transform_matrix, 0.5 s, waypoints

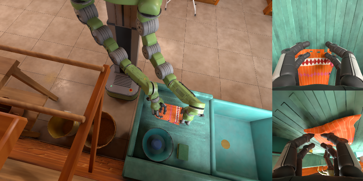R 526 429 33, 33 49 -81, -87 49 -6, 16, tips 19 -16 146, 18 16 147, -18 16 147, -18 -16 147. L 511 603 18, 0 12 -99, 100 -2 0, 41, tips 19 29 147, 18 -29 147, -18 -30 147, -18 30 147. Camera 790 251 938, -40 -4 -91, -21 98 6
right matrix: -0.364 -0.872 0.327 0.526 -0.726 0.485 0.487 0.429 -0.584 -0.060 -0.810 0.033; gripper: 0.016; thumb: 0.019 -0.016 0.146; index: 0.018 0.016 0.147; middle: -0.018 0.016 0.147; ring: -0.018 -0.016 0.147
left matrix: 0.020 1.000 0.003 0.511 0.993 -0.020 0.118 0.603 0.118 0.001 -0.993 0.018; gripper: 0.041; thumb: 0.019 0.029 0.147; index: 0.018 -0.029 0.147; middle: -0.018 -0.030 0.147; ring: -0.018 0.030 0.147

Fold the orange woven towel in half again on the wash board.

right matrix: -0.364 -0.872 0.327 0.526 -0.725 0.485 0.488 0.429 -0.584 -0.060 -0.809 0.029; index: 0.018 0.016 0.146; middle: -0.018 0.016 0.146; ring: -0.018 -0.016 0.146
left matrix: 0.021 1.000 0.001 0.510 0.993 -0.021 0.118 0.603 0.118 -0.002 -0.993 0.015; gripper: 0.042; middle: -0.018 -0.032 0.148; ring: -0.018 0.032 0.148
